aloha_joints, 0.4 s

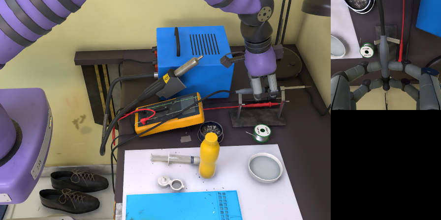R joints -17 53 -1 72 -5 41 -69, 709 167 873, 25 0 -97, 2 100 0, 9, tips 18 -13 130, 18 11 131, -18 13 131, -18 -13 131. Torso joints 530. Camera 437 -475 1496, 2 69 -73, 100 -4 -1
[-0.290, 0.920, -0.018, 1.258, -0.089, 0.724, -1.213, 0.07, 0.018, -0.013, 0.130, 0.018, 0.011, 0.131, -0.018, 0.013, 0.131, -0.018, -0.013, 0.131, 0.530]

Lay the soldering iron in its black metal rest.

[-0.297, 0.919, -0.019, 1.260, -0.089, 0.720, -1.206, 0.00, 0.018, -0.007, 0.127, 0.018, 0.000, 0.125, -0.018, -0.002, 0.121, -0.018, 0.004, 0.118, 0.530]
